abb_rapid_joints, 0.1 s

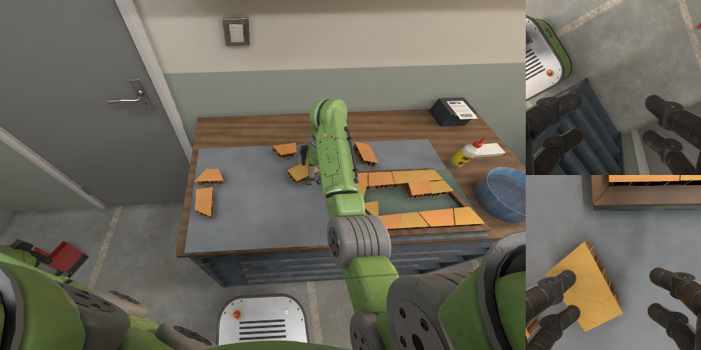R joints -1 -7 78 37 128 136 -52, 534 -191 82, 0 -1 -100, -100 -2 0, 65, tips 18 -41 147, 18 40 147, -18 40 146, -18 -40 146. L joints 66 -31 87 62 74 -164 -111, 228 525 119, 0 0 -100, 48 87 0, 56, tips 18 36 146, 18 -36 146, -18 -36 147, -18 37 147. Torso joints 762. Base. Head -3 56. Camera 103 -2 716, 56 -3 -83, -5 -100 0
T_ROB_R: MoveAbsJ [-1.0,-7.2,77.6,36.8,128.2,136.3,-51.6], vmax, fine, tool0;
T_ROB_R: g_MoveTo 64.9;
T_ROB_R: Set_thumb [18.4,-40.6,146.5];
T_ROB_R: Set_index [18.4,40.4,146.6];
T_ROB_R: Set_middle [-18.4,40.4,146.5];
T_ROB_R: Set_ring [-18.4,-40.3,146.5];
T_ROB_L: MoveAbsJ [65.9,-31.0,86.8,62.3,74.2,-163.7,-110.8], vmax, fine, tool0;
T_ROB_L: g_MoveTo 55.6;
T_ROB_L: Set_thumb [18.4,35.6,146.5];
T_ROB_L: Set_index [18.4,-36.0,146.4];
T_ROB_L: Set_middle [-18.4,-35.9,146.6];
T_ROB_L: Set_ring [-18.4,36.5,146.9];
Set_torso [761.8];
Set_base [0.0,0.0,0.0];
Set_head [-2.6,56.1];

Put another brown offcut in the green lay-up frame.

T_ROB_R: MoveAbsJ [-8.7,-3.6,73.8,37.3,128.2,137.0,-43.8], vmax, fine, tool0;
T_ROB_R: g_MoveTo 65.4;
T_ROB_R: Set_thumb [18.4,-40.8,146.5];
T_ROB_R: Set_index [18.4,40.7,146.7];
T_ROB_R: Set_middle [-18.4,40.8,146.5];
T_ROB_R: Set_ring [-18.4,-40.7,146.5];
T_ROB_L: MoveAbsJ [66.0,-31.0,86.8,62.2,74.3,-163.7,-110.8], vmax, fine, tool0;
T_ROB_L: g_MoveTo 56.0;
T_ROB_L: Set_thumb [18.4,35.0,146.5];
T_ROB_L: Set_index [18.4,-36.6,146.4];
T_ROB_L: Set_middle [-18.4,-36.2,146.7];
T_ROB_L: Set_ring [-18.4,36.7,146.8];
Set_base [0.0,-0.1,0.0];
